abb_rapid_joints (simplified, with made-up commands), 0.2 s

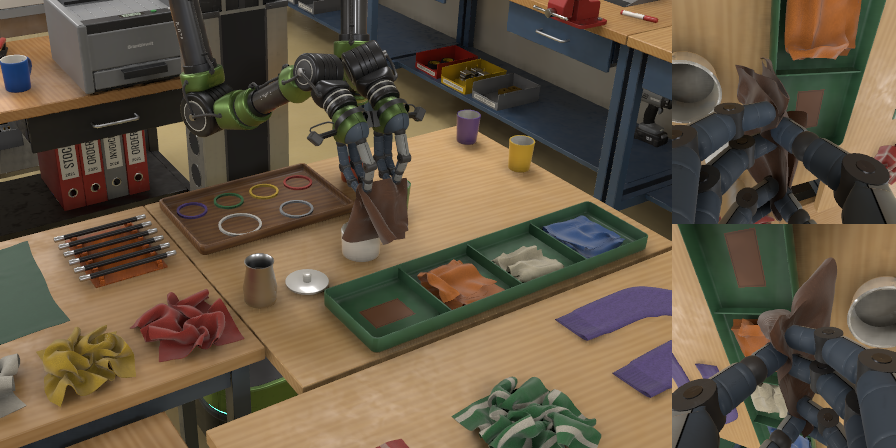R joints -20 7 117 -18 -64 -157, 598 -70 202, 38 9 -92, -92 4 -38, 0, tips 0 -6 145, 12 9 145, -12 7 147. L joints -29 11 112 -24 -65 -152, 598 3 201, 38 -7 -92, 93 0 38, 0, tips 0 0 144, 12 -14 144, -12 -10 149. Torso joints 645. Base. Camera 1868 -915 1003, -74 45 -50, 52 86 1
T_ROB_R: MoveAbsJ [-20.3,7.3,117.0,-17.7,-64.0,-157.4], v10, fine, tool0;
T_ROB_R: g_MoveTo 0.0;
T_ROB_R: Set_thumb [0.0,-6.2,145.0];
T_ROB_R: Set_index [11.5,9.2,145.2];
T_ROB_R: Set_middle [-11.5,7.2,147.5];
T_ROB_L: MoveAbsJ [-28.8,11.2,111.8,-24.5,-65.0,-152.5], v10, fine, tool0;
T_ROB_L: g_MoveTo 0.0;
T_ROB_L: Set_thumb [0.0,0.0,143.8];
T_ROB_L: Set_index [11.5,-14.2,143.8];
T_ROB_L: Set_middle [-11.5,-10.1,148.5];
Set_torso [644.9];
Set_base [0.0,0.0,0.0];

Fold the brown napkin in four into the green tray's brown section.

T_ROB_R: MoveAbsJ [-16.1,9.7,112.7,-14.7,-57.7,-159.9], v200, fine, tool0;
T_ROB_R: Set_thumb [0.0,11.1,135.9];
T_ROB_R: Set_index [11.5,-0.7,140.9];
T_ROB_R: Set_middle [-11.5,-9.3,139.6];
T_ROB_L: MoveAbsJ [-29.2,15.3,104.8,-27.2,-59.3,-149.9], v200, fine, tool0;
T_ROB_L: Set_thumb [0.0,-13.2,136.6];
T_ROB_L: Set_index [11.5,-12.8,142.6];
T_ROB_L: Set_middle [-11.5,10.8,139.3];
